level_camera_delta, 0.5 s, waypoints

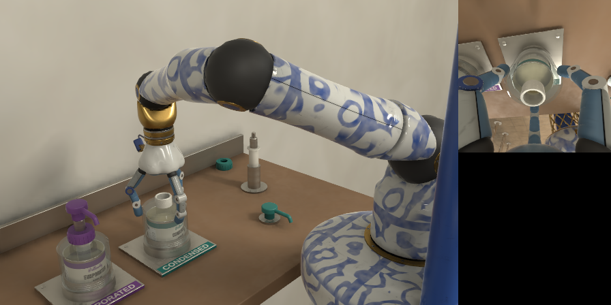R -147 517 964, 0 100 -1, 99 0 13, 87, tips 0 -54 147, 43 25 146, -44 25 146. Base. Camera 615, -1 38 92, 100 3 0

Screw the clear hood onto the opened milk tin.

R499502499500605499485t500512499i478490496m523488496 B500500500
